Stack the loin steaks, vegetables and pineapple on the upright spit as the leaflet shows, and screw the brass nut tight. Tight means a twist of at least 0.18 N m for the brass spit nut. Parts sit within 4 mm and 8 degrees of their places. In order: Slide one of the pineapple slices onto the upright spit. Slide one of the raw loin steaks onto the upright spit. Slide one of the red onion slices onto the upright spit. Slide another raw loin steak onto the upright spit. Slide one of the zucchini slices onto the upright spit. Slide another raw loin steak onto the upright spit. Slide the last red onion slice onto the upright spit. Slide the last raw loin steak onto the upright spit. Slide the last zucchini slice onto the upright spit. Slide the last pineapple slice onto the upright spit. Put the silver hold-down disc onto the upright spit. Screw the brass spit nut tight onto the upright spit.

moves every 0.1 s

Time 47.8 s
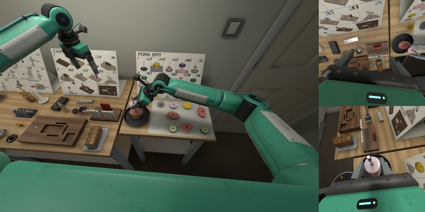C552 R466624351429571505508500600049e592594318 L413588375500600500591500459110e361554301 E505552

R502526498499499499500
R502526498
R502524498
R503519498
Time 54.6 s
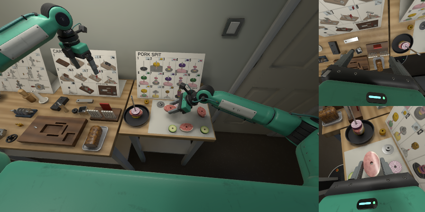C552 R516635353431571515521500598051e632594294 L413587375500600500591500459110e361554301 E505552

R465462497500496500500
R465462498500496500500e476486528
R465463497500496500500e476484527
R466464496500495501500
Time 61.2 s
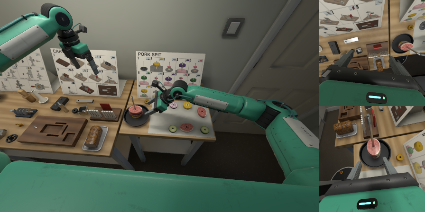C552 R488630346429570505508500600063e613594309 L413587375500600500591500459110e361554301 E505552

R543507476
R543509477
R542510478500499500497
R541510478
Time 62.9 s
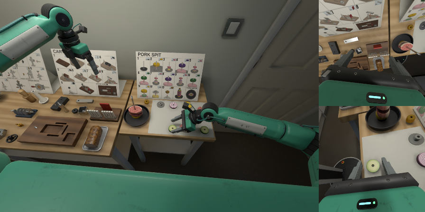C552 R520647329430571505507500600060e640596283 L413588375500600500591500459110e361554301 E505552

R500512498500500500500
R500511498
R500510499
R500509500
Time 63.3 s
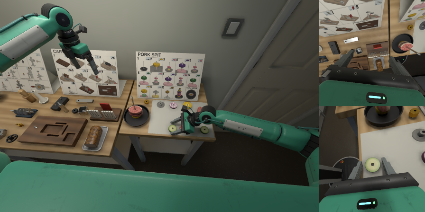C552 R520653329430571505507500600060e639598282 L413588375500600500591500459110e361554301 E505552

hold
hold
R501501499500500500494
hold
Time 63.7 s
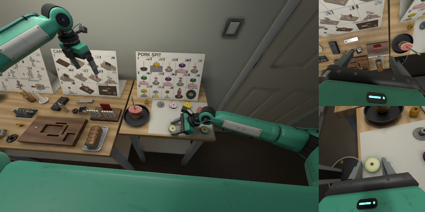C552 R520654329429570505507500600059e639599282 L413588375500600500591500459110e361554301 E505552

hold
R500501499500500499494
hold
R500501499500500500494
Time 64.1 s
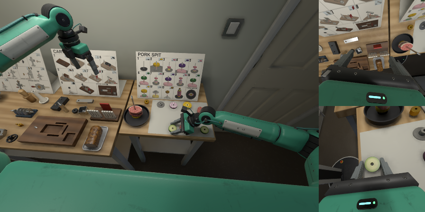C552 R520654329430571505507500600049e639599282 L413588375500600500591500459110e361554301 E505552

hold
hold
R500501499500500499494
hold
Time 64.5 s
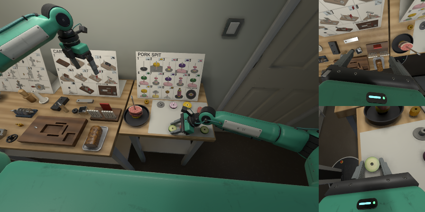C552 R520654329430571505507500600046e639599282 L413588375500600500591500459110e361554301 E505552

hold
R501493500500500500504
R501484500
R499475500
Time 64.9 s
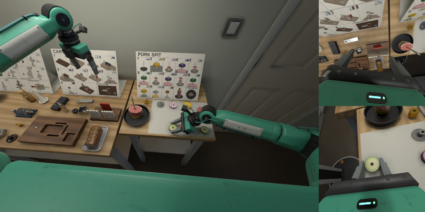C552 R520651329430571505507500600045e639597282 L413588375500600499591500459110e361554301 E505552

R496472499
R491471502e496489513
R485470505
R477468508
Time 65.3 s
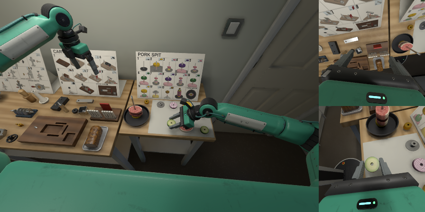C552 R516639331430571505507500600045e638593287 L413588375500600500591500459110e361554301 E505552

R470465511
R467463512
R467462513
R468463513
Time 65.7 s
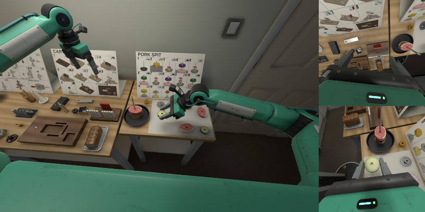C552 R502623336430571505507500600045e628590300 L413588375500600500591500459110e361554301 E505552

R468463512e471484530
R467463512
R467466511
R469474511
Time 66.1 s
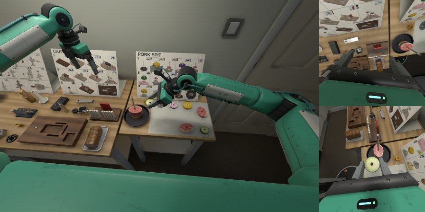C552 R488608342430571505507500600045e614583313 L413588375500600500591500459110e361554301 E505552

R472482511
R474489511
R475495510
R475500510
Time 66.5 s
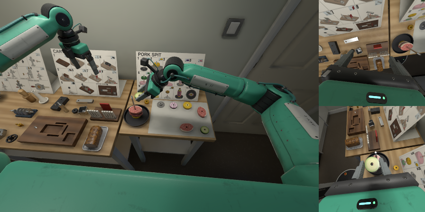C552 R475603347430571505507500600045e602580319 L413588375500600500591500459110e361554301 E505552

R476501509
R480501508
R485501506
R492500503
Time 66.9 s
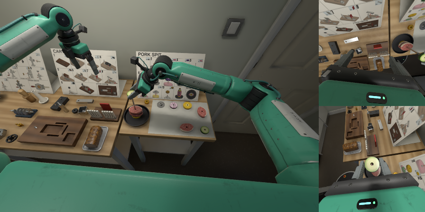C552 R467604351430571505507500600045e593580322 L413588375500600500591500459110e361554301 E505552

hold
hold
hold
R501501498
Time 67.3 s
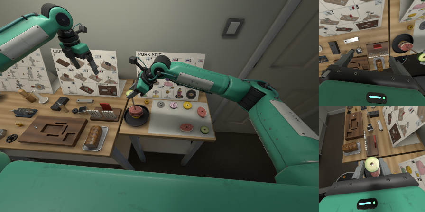C552 R466604351430571505507500600045e592580323 L413588375500600500591500459110e361554301 E505552

R500503498
R501504499
R501504499
R501504499
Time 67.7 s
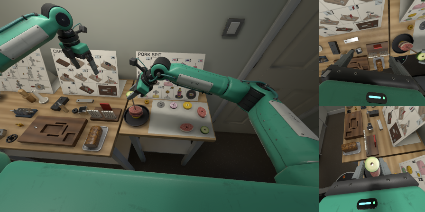C552 R465606351430571505507500600045e592581322 L413588375500600500591500459110e361554301 E505552

R501504498
R501504498
R501504499
R501502499
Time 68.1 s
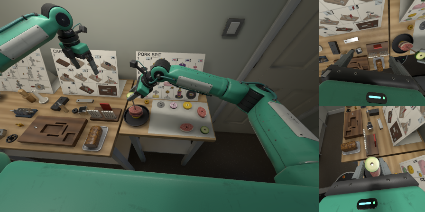C552 R465608351430571505507500600045e592583322 L413588375500600500591500459110e361554301 E505552

hold
hold
R502501499
R502503499
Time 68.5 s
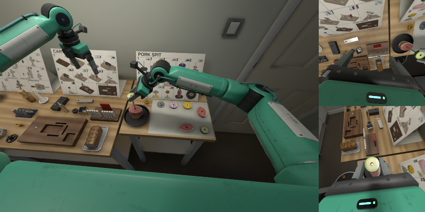C552 R466609351430571505507500600045e593583322 L413588375500600500591500459110e361554301 E505552

R501504499
R500505499
R500510499
R501516499
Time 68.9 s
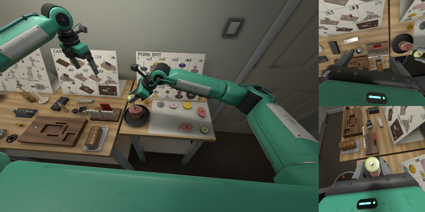C552 R465613352430571505507500600045e592585322 L413588375500600500591500459110e361554301 E505552

R501521498
R501525498
R501526498
R501525499
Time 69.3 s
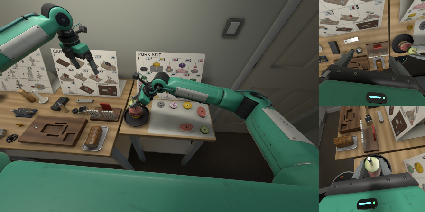C552 R465623351430571505507500600045e592590319 L413588375500600500591500459110e361554301 E505552

R501523499
R501522499e498509497
R501516499
R501510499
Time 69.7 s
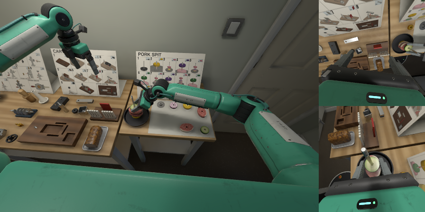C552 R465632351430571505507500600045e592594318 L413588375500600500591500459110e361554301 E505552

R501507499
R501505499
R501502499
hold
hold
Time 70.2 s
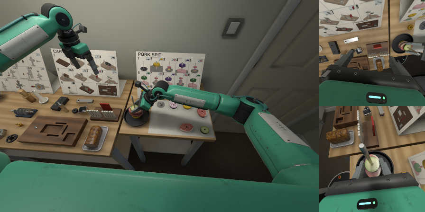C552 R465634352429571505507500600045e592596318 L413587375500600500591500459110e361554301 E505552

R501501499500500500521
hold
hold
hold
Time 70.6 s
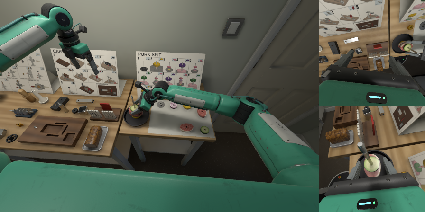C552 R466635352430571505507500600066e592596317 L413588375500600500591500459110e361554301 E505552

hold
hold
hold
R508495498
R517491498
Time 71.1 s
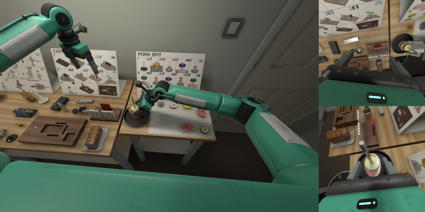C552 R468633351430571505507500600066e593595317 L413588375500600500591500459110e361554301 E505552

R524489497
R528488496
R531490494
R534493492500499500500
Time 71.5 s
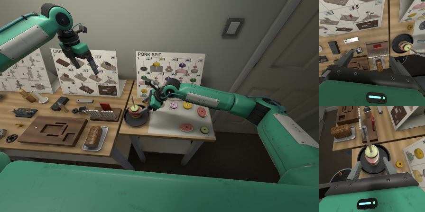C552 R480629350430571505507500600066e604593314 L413588375500600500591500459110e361554301 E505552

R540499488500497500500
R546504485499496500500
R549506483499496500500
R548507483500497500500
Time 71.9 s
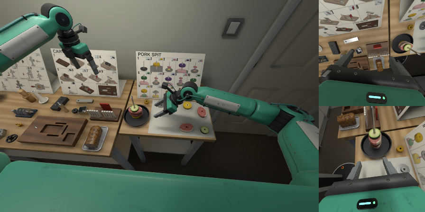C552 R499631343429571501502500600066e620593304 L413587375500600500591500459110e361554301 E505552

R548506483500497500500e538495471
R549506483500496500500
R550505483500496500500
R550505483500496500500
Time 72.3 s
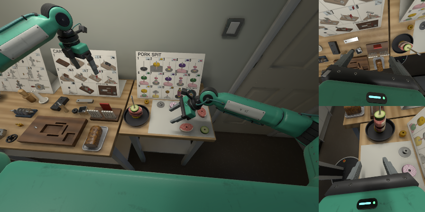C552 R520634337429571498497500600066e637590290 L413588375500600500591500459110e361554301 E505552

R548507483499496500500
R545508483499497500500
R537512487500497500500
R526515491
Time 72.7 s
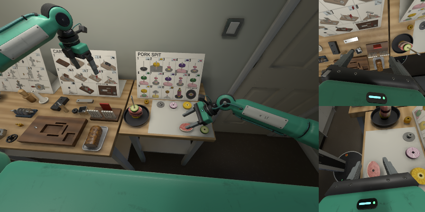C552 R538638331429570495493500600066e648588276 L413587375500600500591500459110e361554301 E505552

R514516495
R505515498
R500510499
hold
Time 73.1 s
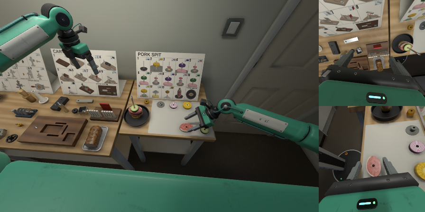C552 R540644330429570495492500600066e649590273 L413588375500600500591500459110e361554301 E505552

hold
hold
hold
R500507499
R499514500500499500500
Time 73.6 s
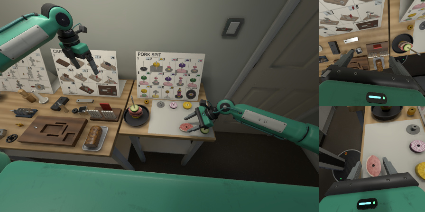C552 R540646330429571494492500600066e648590273 L413587375500600500591500459110e361554301 E505552

R499516500e495505505
R499515500
R500513500
R501512499
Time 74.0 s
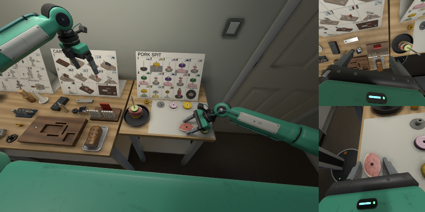C552 R540652330429571494492500600066e647592274 L413588375500600500591500459110e361554301 E505552

R501506499
hold
R500500499
R500500499500500500494
hold
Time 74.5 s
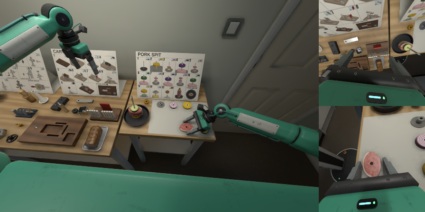C552 R540653330429571494492500600063e647593274 L413588375500600500591500459110e361554301 E505552

R500500499500500500494
R499500498500500500494
R499500498500500500494
R500500499500500500494
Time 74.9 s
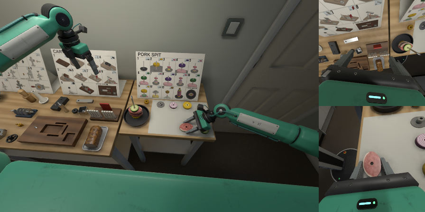C552 R540653330429571494492500600053e647593274 L413588375500600500591500459110e361554301 E505552

R500500499
hold
hold
R500500499500500500494
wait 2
R499492499
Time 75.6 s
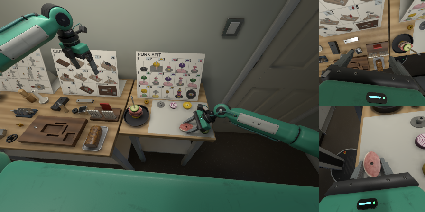C552 R540653330429570494492500600051e647593274 L413588375500600500591500459110e361554301 E505552

R499483499
R498474500
R496471501
R488470503500501500500
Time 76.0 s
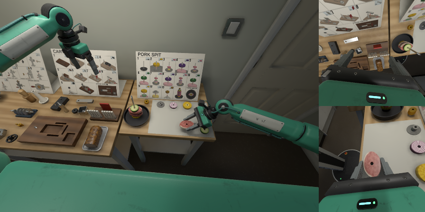C552 R538644331429571494492500600051e648590274 L413587375500600500591500459110e361554301 E505552

R479470505500502500500
R469470508500502500500
R462470510500503500500
R458470510501503500500e477495535
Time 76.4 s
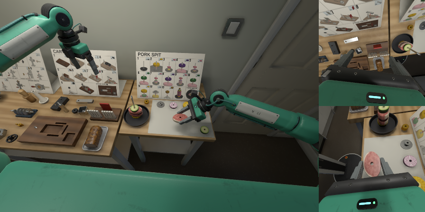C552 R526632334430571496495501600051e642588284 L413588375500600500591500459110e361554301 E505552

R458470509501503500500e475493535
R459471510500503501500e473494534
R460471512500503501500
R459471512500504500500
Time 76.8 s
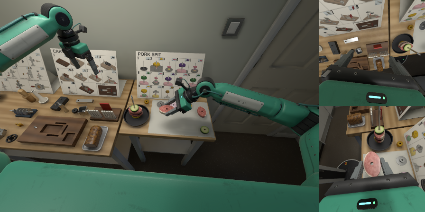C552 R508619339429571499500501600051e631585299 L413587375500600500591500459110e361554301 E505552

R458470511501504500500
R457470509501503500500
R458471508500503500500
R462477508500503501500
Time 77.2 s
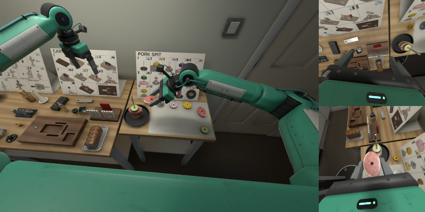C552 R492608344430571503504500600051e615580313 L413587375500600500591500459110e361553301 E505552

R468485508
R472491507
R473495507501501500500
R473499506
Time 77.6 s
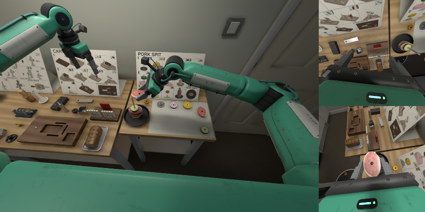C552 R476602348430571505507500600051e603578320 L413587375500600500591500459110e361553301 E505552

R473502506
R478502505
R484501503
R492499501
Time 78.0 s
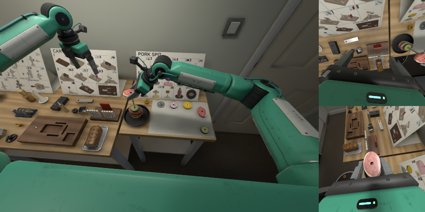C552 R466604351430571505507500600051e593578323 L413587375500600500591500459110e361553301 E505552

hold
hold
hold
R502500499
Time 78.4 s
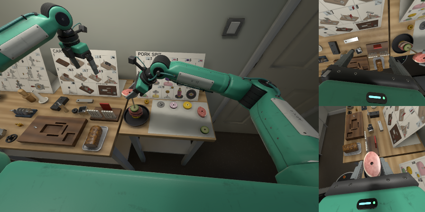C552 R465603351430571505507500600051e592578323 L413587375500600500591500459110e361553301 E505552

R503501500
R504501500
R504500500
hold
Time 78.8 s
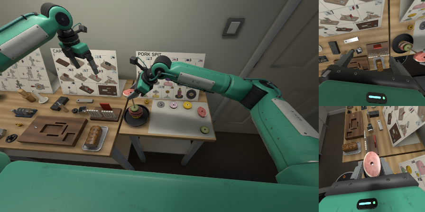C552 R466604351430571505507500600051e593579323 L413587375500600500591500459110e361553301 E505552

hold
R501499499
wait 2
R501501499
R501503499
R500505498
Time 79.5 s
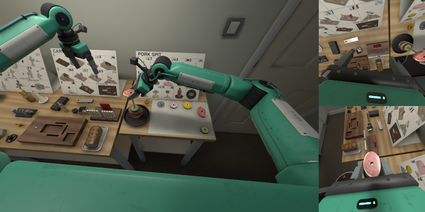C552 R466605352430571505507500600051e593579323 L413587375500600500591500459110e361553301 E505552

R500505498
R501505499e499501500
R501505499e499500500
R501503499
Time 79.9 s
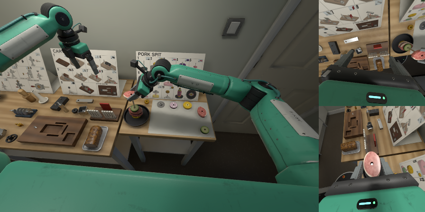C552 R466608352430571505507500600051e593580323 L413587375500600500591500459110e361554301 E505552

hold
hold
hold
R501500498
R501502498
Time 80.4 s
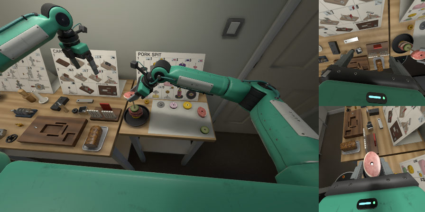C552 R466609351430571505507500600051e593580322 L413588375500600500591500459110e361554301 E505552

R501505499
R501507499
R502512499
R502517499
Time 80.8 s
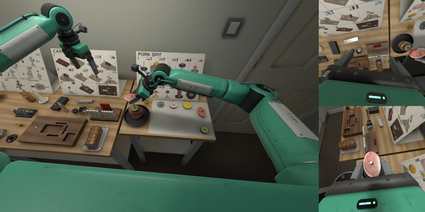C552 R466613352430571505507500600051e594582322 L413588375500600500591500459110e361554301 E505552

R502523499
R502526499
R502526499
R502524499
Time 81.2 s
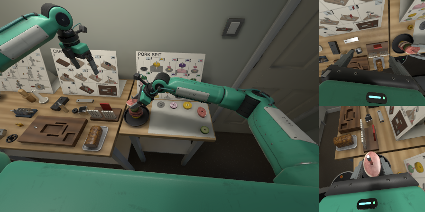C552 R466625351429571505507500600051e594588320 L413588375500600500591500459110e361554301 E505552

R502519499
R501512499
R501508499
R501506499
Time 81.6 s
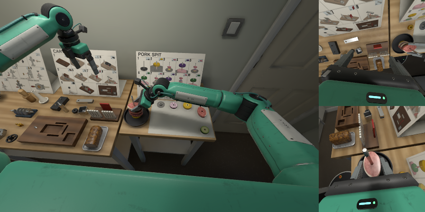C552 R466631352429571505507500600051e593592319 L413588375500600500591500459110e361554301 E505552

hold
hold
R501500499
R501501499500500500515
hold
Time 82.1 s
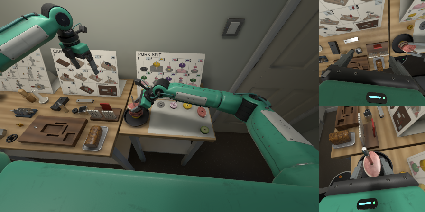C552 R466631352429571505507500600063e593593318 L413588375500600500591500459110e361554301 E505552

hold
hold
hold
hold
R508496498
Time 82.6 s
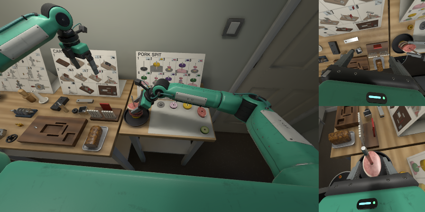C552 R466631352429571505507500600066e593593318 L413588375500600500591500459110e361554301 E505552

R516492497
R524488497
R528487498
R531490501500501500500
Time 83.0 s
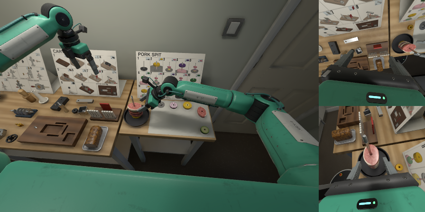C552 R477627351429571505507500600066e601590316 L413587375500600500591500459110e361554301 E505552

R533494504500504500500
R538500512500507500500
R542506519500510500500
R545509522500512500500e528498484
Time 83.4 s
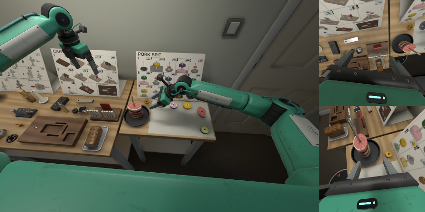C552 R493628357431571514519500598066e614590310 L413588375500600500591500459110e361554301 E505552

R546510522500512500497
R546510521500512500500
R545511520500512500500
R544511521500512500500
